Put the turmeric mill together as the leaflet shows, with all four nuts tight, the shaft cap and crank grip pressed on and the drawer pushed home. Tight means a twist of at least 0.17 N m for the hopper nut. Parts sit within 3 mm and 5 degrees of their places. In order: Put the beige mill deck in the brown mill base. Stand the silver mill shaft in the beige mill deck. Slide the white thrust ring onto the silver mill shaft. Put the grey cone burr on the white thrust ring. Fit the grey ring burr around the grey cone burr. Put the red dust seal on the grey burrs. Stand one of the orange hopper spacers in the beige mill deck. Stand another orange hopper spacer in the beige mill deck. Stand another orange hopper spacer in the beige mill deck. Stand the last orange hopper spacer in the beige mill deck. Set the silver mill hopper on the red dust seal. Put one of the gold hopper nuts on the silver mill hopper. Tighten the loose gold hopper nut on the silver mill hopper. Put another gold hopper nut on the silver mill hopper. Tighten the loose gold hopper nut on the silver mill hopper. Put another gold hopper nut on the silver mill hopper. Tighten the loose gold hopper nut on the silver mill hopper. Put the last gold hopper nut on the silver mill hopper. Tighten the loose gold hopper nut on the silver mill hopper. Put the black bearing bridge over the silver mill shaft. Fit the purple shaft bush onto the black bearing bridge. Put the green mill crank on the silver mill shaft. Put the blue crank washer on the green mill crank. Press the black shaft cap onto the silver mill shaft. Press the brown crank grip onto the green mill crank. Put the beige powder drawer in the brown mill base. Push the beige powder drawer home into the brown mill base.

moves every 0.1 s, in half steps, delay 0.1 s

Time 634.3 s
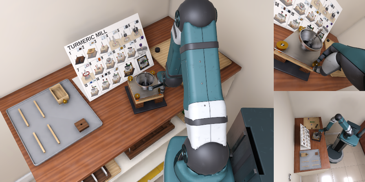C551 R526731440500600500489500599005t514532624i517558625m507545563e536594387

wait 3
R500500500
R500500500
hold
hold
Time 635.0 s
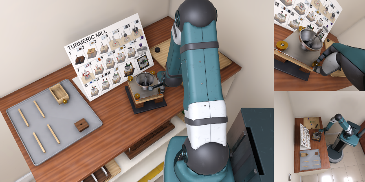C551 R526731440500600500489500599005t514531624i517558625m507545563e536594387

hold
Rt501512497i501488496
Rt501504499i500497499
Rt500499500i500502500m500500501
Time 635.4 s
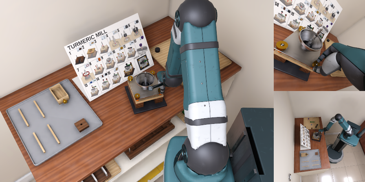C551 R526731440500600500489500599005t514531624i516558625m507545563e536594387

Rt500496500i500506500
R500500500t500492500i500510500m500499503
Rt501491500i499511500m500499505
Rt501495500m500499507
